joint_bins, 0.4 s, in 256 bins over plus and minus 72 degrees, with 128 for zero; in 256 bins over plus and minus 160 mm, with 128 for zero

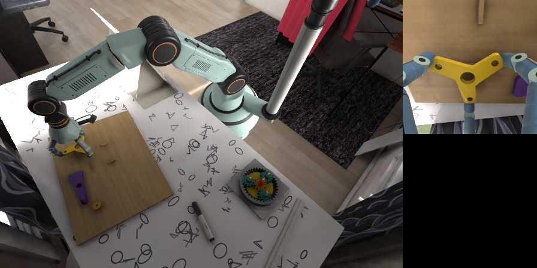R joints 31 35 68 7 65 -68, 530 -310 40, 0 -1 -100, 82 57 -1, 97, tips 0 -61 146, 48 26 147, -48 26 146. Torso joints 48. Base. Camera 686 252 753, -54 -26 -80, -54 84 9

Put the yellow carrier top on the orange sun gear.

126 117 136 127 131 130 148 128 128 128 128 128 128 128 128 128 128 128 128 128
